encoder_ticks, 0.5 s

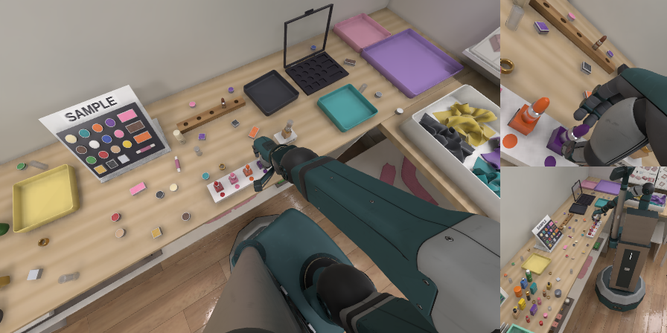R joints -74 -8 143 7 0, 148 373 75, 0 2 -100, 27 96 2, 29, tips 15 26 124, 21 69 125, 4 70 125. Torso joints 480. Base. Head 52 69. Camera -25 217 606, 23 28 -93, 78 -62 0
1201,1952,3678,2127,2051,29,15,26,124,21,69,125,4,70,125,480,0,0,2048,2634,2830

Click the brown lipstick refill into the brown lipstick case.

1197,1949,3603,2206,2054,30,15,24,124,21,69,126,4,70,125,480,0,0,2048,2635,2830
